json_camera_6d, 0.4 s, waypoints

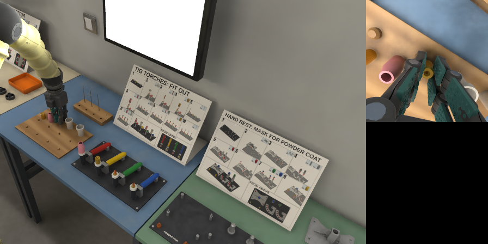R -565 -18 1467, -9 76 65, 93 29 -20, 14. Base. Camera 1026, 10 -76 -64
{"arm": {"position": [-0.565, -0.018, 1.467], "rotation": [0.343, -0.585, 0.735, 0.935, 0.291, -0.204], "gripper": 0.014}, "base": [0.000, 0.000, 0.000]}

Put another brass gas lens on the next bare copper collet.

{"arm": {"position": [-0.554, -0.068, 1.418], "rotation": [0.347, -0.585, 0.733, 0.933, 0.293, -0.207], "gripper": 0.009}, "base": [0.000, 0.000, 0.000]}
